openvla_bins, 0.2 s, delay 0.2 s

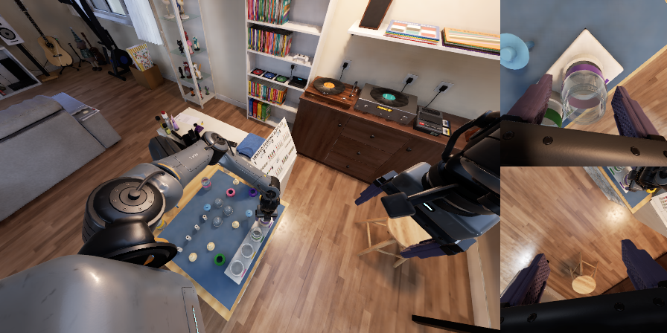R 253 105 311, 0 58 81, -42 -74 53, 94. L 82 274 891, 0 58 81, 100 -2 1, 78. Base. Camera 1738, 0 -58 -81

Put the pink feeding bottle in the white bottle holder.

128 128 128 128 128 128 255 120 113 115 128 128 128 212 128 128 128
